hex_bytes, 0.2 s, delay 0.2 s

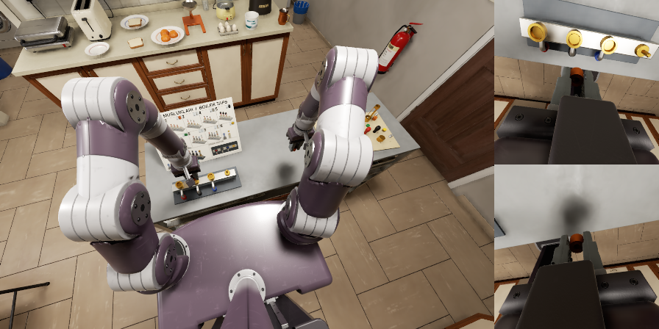R 214 691 451, 0 100 0, 96 0 27, 21. L -225 702 308, 0 100 0, 96 0 27, 20. Base. Camera 1714, 0 89 46, 100 0 0

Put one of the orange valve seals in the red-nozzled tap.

8097FD7F8800800800CDA8017FC801800800800D0880082D801
